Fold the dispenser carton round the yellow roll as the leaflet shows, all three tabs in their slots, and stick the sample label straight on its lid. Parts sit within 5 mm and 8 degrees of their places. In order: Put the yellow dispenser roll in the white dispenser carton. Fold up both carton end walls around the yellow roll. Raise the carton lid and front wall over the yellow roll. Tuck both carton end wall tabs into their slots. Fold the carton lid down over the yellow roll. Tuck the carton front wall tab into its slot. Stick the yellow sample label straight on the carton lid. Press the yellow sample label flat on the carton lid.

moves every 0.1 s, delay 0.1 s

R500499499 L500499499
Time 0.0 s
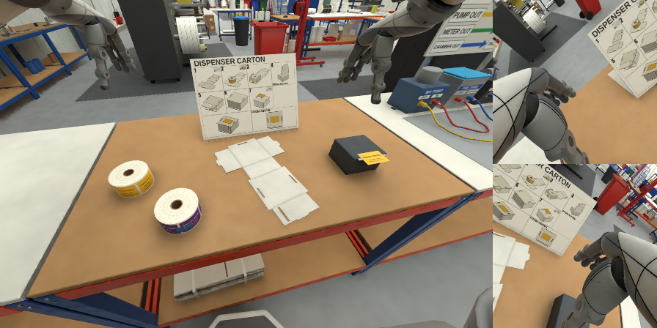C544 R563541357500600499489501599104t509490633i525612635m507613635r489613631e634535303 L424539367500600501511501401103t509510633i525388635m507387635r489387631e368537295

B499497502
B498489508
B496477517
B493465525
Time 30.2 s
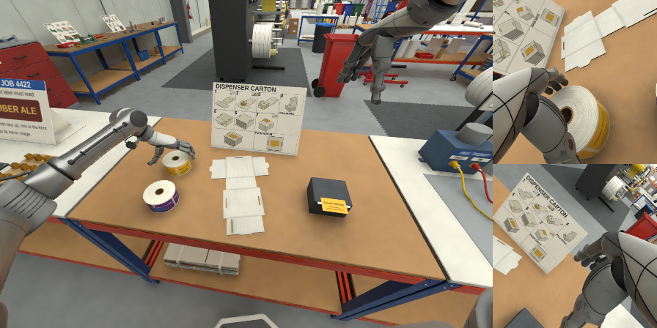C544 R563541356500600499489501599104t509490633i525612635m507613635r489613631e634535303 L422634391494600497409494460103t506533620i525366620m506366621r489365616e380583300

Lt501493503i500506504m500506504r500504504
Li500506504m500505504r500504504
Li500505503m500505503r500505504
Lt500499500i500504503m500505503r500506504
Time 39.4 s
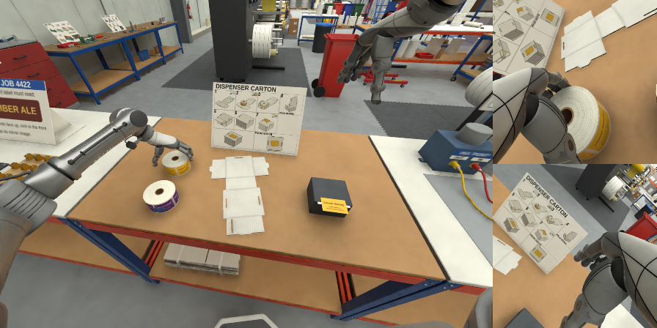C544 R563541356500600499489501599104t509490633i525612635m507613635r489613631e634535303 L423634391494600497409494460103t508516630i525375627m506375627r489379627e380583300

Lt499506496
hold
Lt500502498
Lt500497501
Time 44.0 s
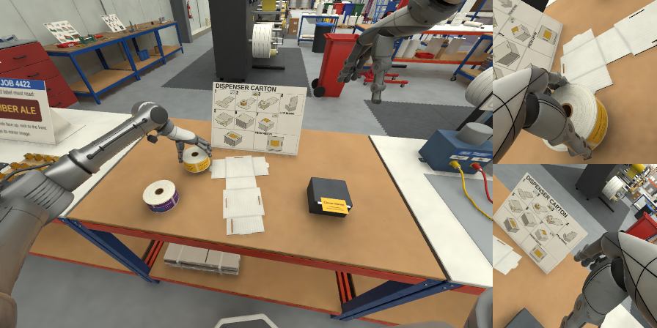C544 R563541356500600499489501599104t509490633i525612635m507613635r489613631e634535302 L443628391494600498407494465102t512487638i525369624m506368625r488372624e386582306

L525498498500502500500
L526497498
L527496499501502499500
L527497499
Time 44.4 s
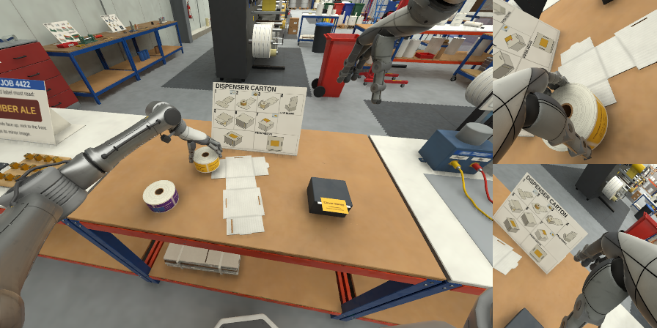C544 R563541356500600499489501599104t509490633i525612635m507613635r489613631e634535302 L454628391494600497406493467102t512487638i525369624m506368625r488372624e391583309

L527498498501502500500
L529498498
L529498499500501499500
L529498499500502499500
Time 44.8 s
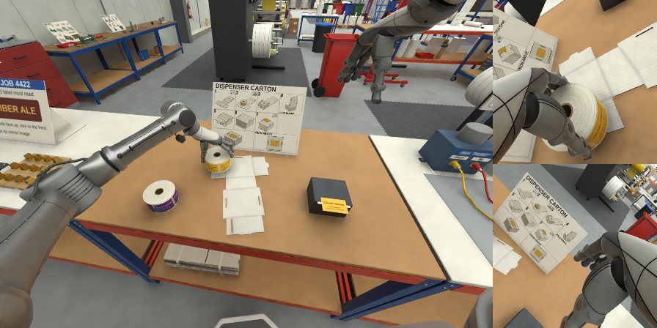C544 R563541356500600499489501599104t509490633i525612635m507613635r489613631e634535302 L467628391494600498405494469102t512487638i525369624m506368625r488372624e398584313

L529499498
L529499498501502500500
L529499498
L527498498501501499500
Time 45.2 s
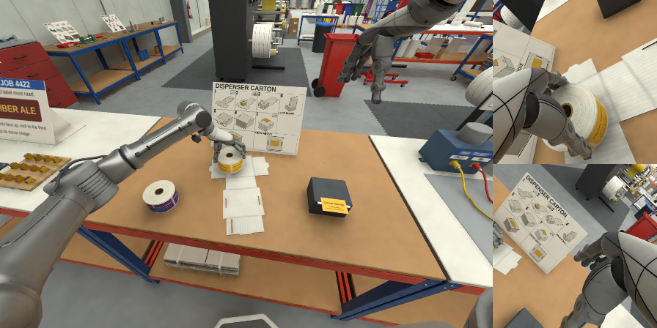C544 R563541356500600499489501599104t509490633i525612635m507613635r489613631e634534302 L479629391494600498404493472102t512487638i525369624m506368625r488372624e406585317

L521499498501501499500
L514498499
L506498499e508495505
hold
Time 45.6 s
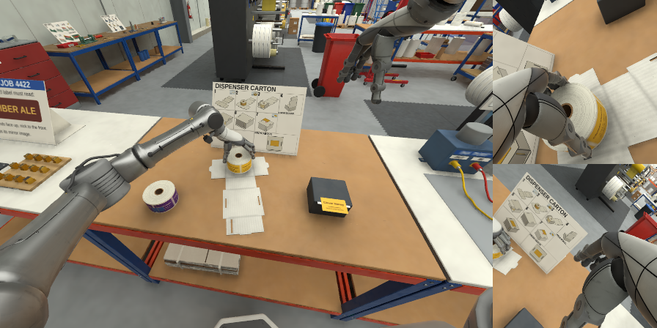C544 R563541356500600499489501599104t509490633i525612635m507613635r489613631e634535302 L488629391494600498404494473102t512487638i525369624m506368625r488372624e412585319

L499497499
hold
hold
L499499498
L499500497
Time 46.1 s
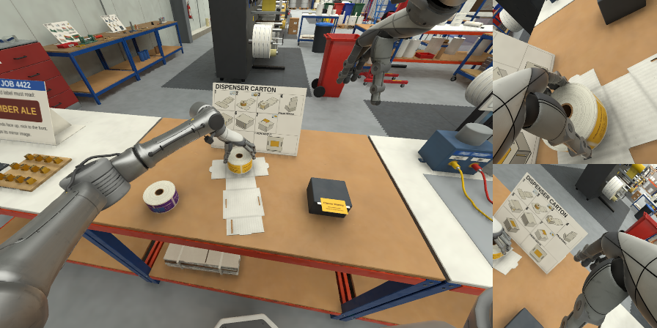C544 R563541356500600499489501599104t509490633i525612635m507613635r489613631e634535302 L488630391494600499404494473102t512487638i525369624m506368625r488372624e412585319

L498502497500500500500
L497502497
L498503497
L499502498
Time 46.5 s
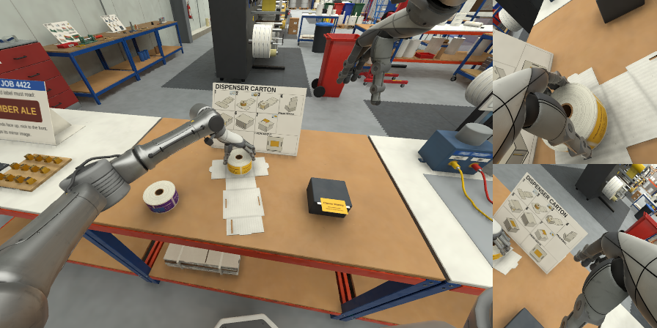C544 R563541356500600499489501599104t509490633i525612635m507613635r489613631e634535302 L487631391494600498404494473102t512487638i525369624m506368625r488372624e412586319

L499502498
L499502498
hold
L499502498
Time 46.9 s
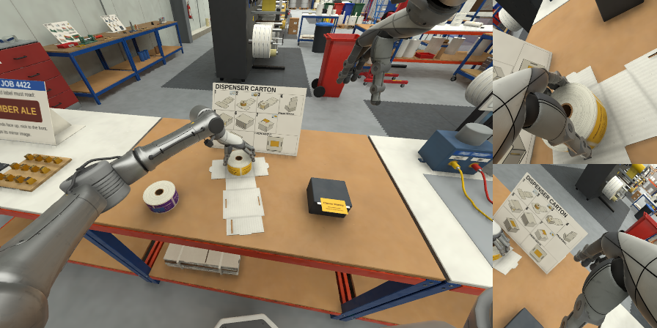C544 R563541356500600499489501599104t509490633i525612635m507613635r489613631e634535302 L487633391494600499404494473102t512487638i525369624m506368625r488372624e412586319

hold
hold
L498503498t503483500i500504502m500505501r501506502
Lt501494501i500501501m500502501r500502501
Lt500501500i500500499m500500499r500499500
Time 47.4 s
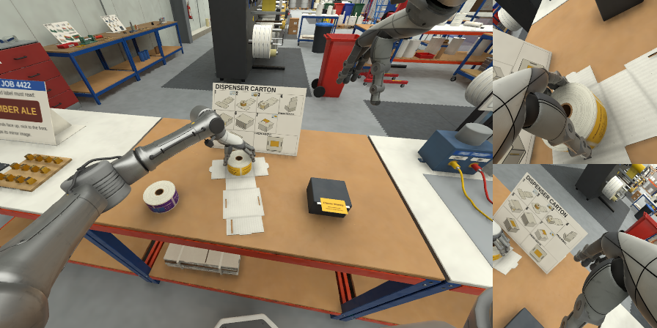C544 R563542356500600499489501599104t509490633i525612635m507613635r489613631e634535303 L487633391493600499404493473102t512486638i525369624m506368625r488372624e412586319

Lt500502500m500500499
Li500500499m500499499r500500499
Lt500501499i500499499m500499499r500500499
L499499498t499507498i500498498m500498498r500498497
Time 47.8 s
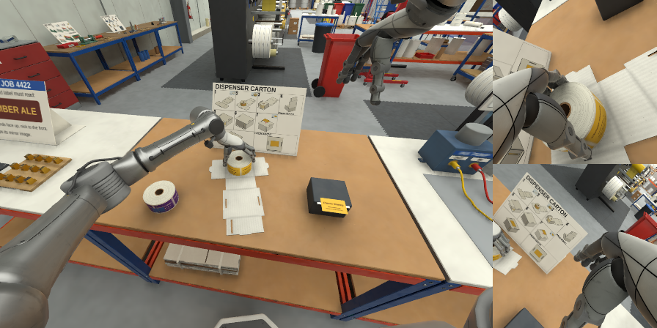C544 R563541356500600499489501599104t509490633i525612635m507613635r489613631e634535302 L487634391494600499404494473103t512488638i525367623m506366624r487370624e412587318

Lt498519494i500496496m500496494r501497496
Lt496531491i500495494m501494492r502497496
Lt496532489i500494493m501493491r501494493
Lt497528486i500493493r500492491
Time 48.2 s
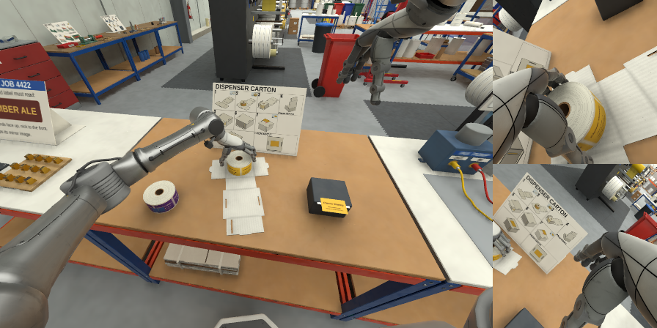C544 R563541356500600499489501599104t509490633i525612635m507613635r489613631e634535302 L487634390494600499404494473103t510505633i525364619m506362618r488367619e412587318

Lt498521487i500495495r500491491
Lr500495495
Lr500499499
Li499500500r500502502
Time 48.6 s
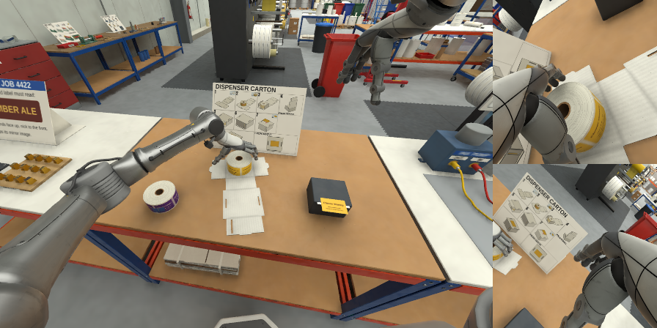C544 R563541356500600499489501599104t509490633i525612635m507613635r489613631e634535302 L487634390494600499404494473103t506535620i525357612m507357612r488358610e412587318

Lt500501499i499501501
Li500502502
Li500503502
Li500503503m500501501
Lm500502502
Lm500503503
hold
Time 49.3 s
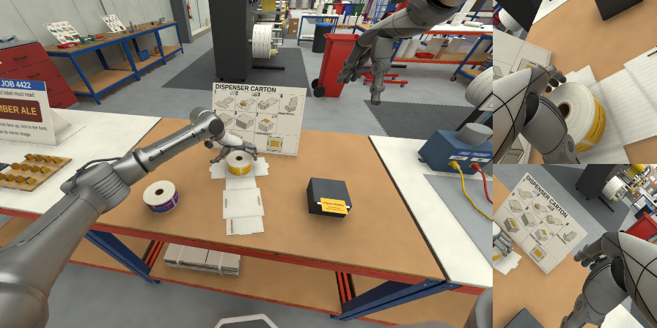C544 R563541356500600499489501599104t509490633i525612635m507613635r489613631e634535302 L487634390494600499404494473103t506538616i525360615m507358613r488360612e412587318

hold
hold
L498499498
hold
hold
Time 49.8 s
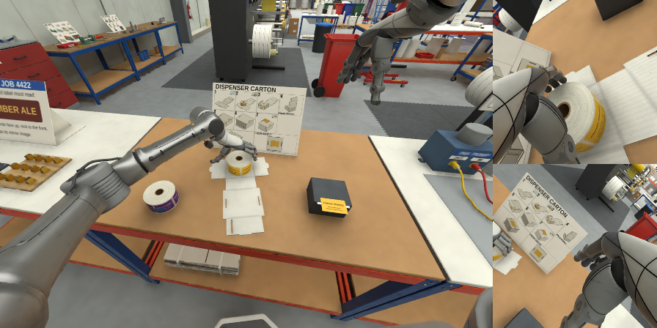C544 R563541356500600499489501599104t509490633i525612635m507613635r489613631e634535302 L487634390494600499404494473103t506538616i525361615m507360615r488360612e412587318

hold
L500494499
L500488499
L499482500
L499479499500501500500
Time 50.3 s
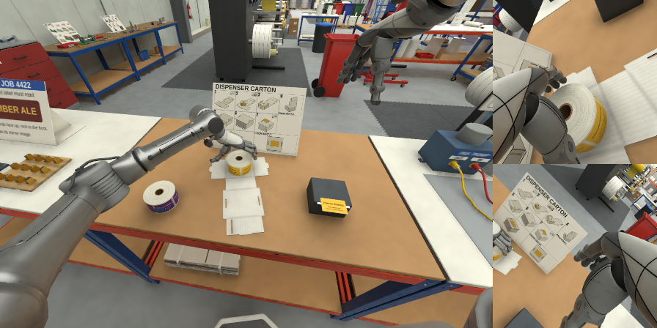C544 R563541356500600499489501599104t509490633i525612635m507613635r489613631e634535302 L487632390494600499404494473103t506538616i525361615m507360615r488360612e411586319

L498480499500502498500
L496483498500503496500
L491486497501504494500
L485487496501505492500
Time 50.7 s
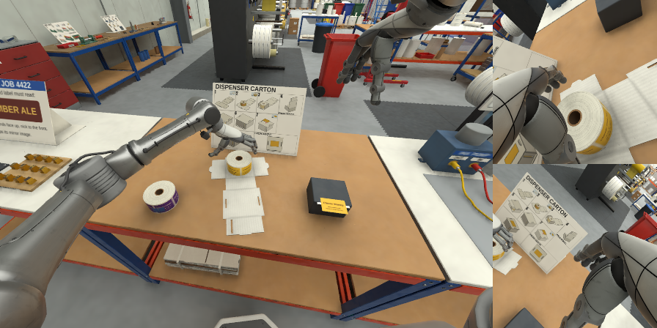C544 R563541356500600499489501599104t509490633i525612635m507613635r489613631e634535302 L487624390497600499403497476103t506538616i525361615m507360615r488360612e410583319

L480489495501506491500
L477490494501506491500
L476492493501505492500
L476494494501505493500
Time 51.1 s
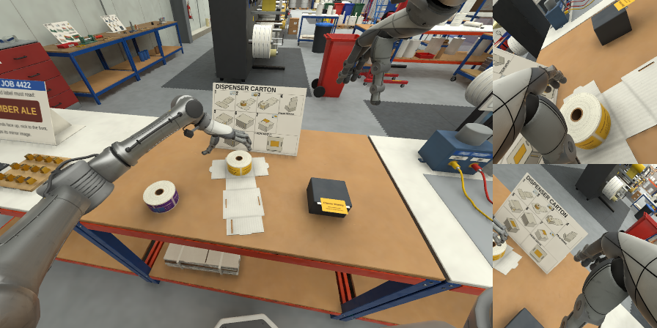C544 R563541356500600499489501599104t509490633i525612635m507613635r489613631e634535302 L480619389509600501402509484103t506538616i525361615m507360615r488360612e403584316

L479497494500504495500
L483499495500503496500
L490499497
hold
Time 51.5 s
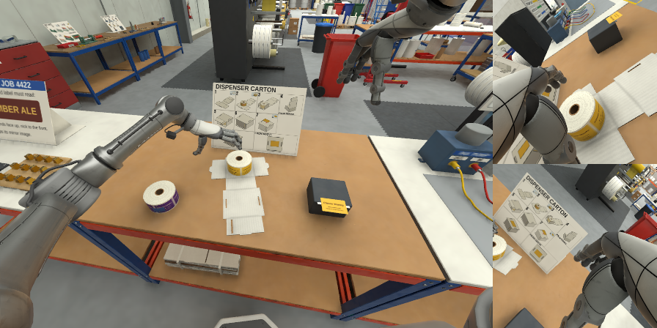C544 R563541356500600499489501599104t509490633i525612635m507613635r489613631e634535302 L472618387517598502402518490103t506538616i525361615m507360615r488360612e396586312

hold
hold
hold
hold
